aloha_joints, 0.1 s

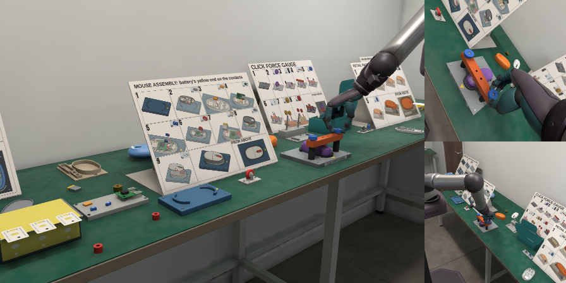R joints 62 77 40 114 12 -12 -95, 457 -63 889, 0 0 -100, 86 51 0, 17, tips 15 31 124, 25 64 126, 6 62 125, -10 41 58, -21 40 53. Torso joints 869. Base. Camera -227 1056 1187, 73 -63 -27, -65 -76 1
[1.087, 1.336, 0.707, 1.985, 0.201, -0.202, -1.656, 0.17, 0.015, 0.031, 0.124, 0.025, 0.064, 0.126, 0.006, 0.062, 0.125, -0.010, 0.041, 0.058, -0.021, 0.040, 0.053, 0.869, 0.000, 0.000, 0.000]

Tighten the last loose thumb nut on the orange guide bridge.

[1.131, 1.432, 0.796, 2.086, 0.319, -0.610, -1.520, 0.01, 0.018, 0.056, 0.114, 0.022, 0.048, 0.120, 0.006, 0.050, 0.120, -0.010, 0.042, 0.057, -0.021, 0.041, 0.052, 0.868, 0.000, 0.000, 0.000]
